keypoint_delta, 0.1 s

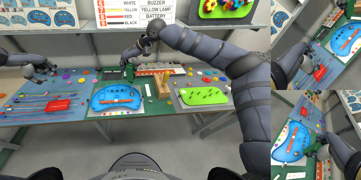R -29 305 413, 0 100 10, -98 -2 21, 34, tips 24 22 124, 19 73 125, 2 70 125, -13 68 120, -28 67 109. L -360 265 292, 0 100 0, -25 0 -97, 7, tips 17 -31 106, 18 -63 108, 7 -43 74, -10 -41 66, -22 -39 59. Base. Head 0 49. Camera 533, 0 75 66, 100 0 0

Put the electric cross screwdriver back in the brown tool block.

R500491499485499504514499498t497541483i501474491m501488496r500498499l500500500 L500500500499500495501500504t500500500i500500501m500500499r500500500l500500499 B500500500 E500499
